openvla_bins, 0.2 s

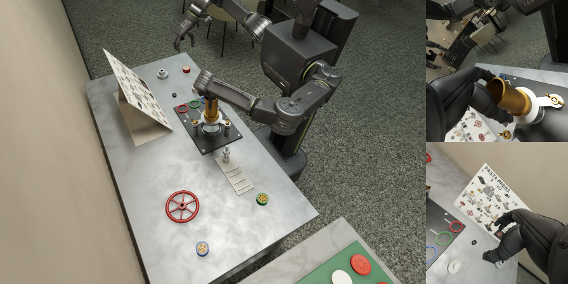R -127 -437 1109, 0 60 80, -88 38 -29, 58, tips 12 4 105, 20 75 106, 5 75 106, -8 34 55, -18 33 50. L -9 -176 1029, -1 59 80, -6 80 -59, 72, tips 12 3 105, 20 -82 105, 6 -82 105, -9 -35 50, -18 -34 46. Base. Camera 916, 0 -60 -80

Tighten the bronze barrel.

128 128 128 128 128 128 185 128 128 128 128 128 128 128 128 128 128 128 128 128 128 128 128 128 128 128 128 128 231 128 128 128 128 128 128 128 128 128 128 129 131 128 128 129 128 128 128
